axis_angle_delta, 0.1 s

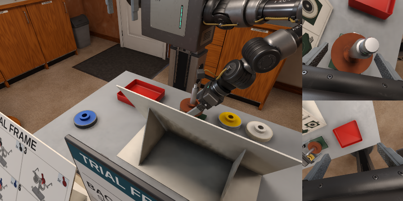R 455 42 370, 0 0 -100, 0 -100 0, 110. L 392 330 75, 15 -55 -82, -96 -26 0, 110. Camera 921 571 553, -59 -50 -63, -65 76 1

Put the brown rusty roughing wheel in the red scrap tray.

right position: 0.0 0.0 0.0
left position: 0.0 -0.2 0.0; rotation: -0.75 -0.67 0.03 0.2
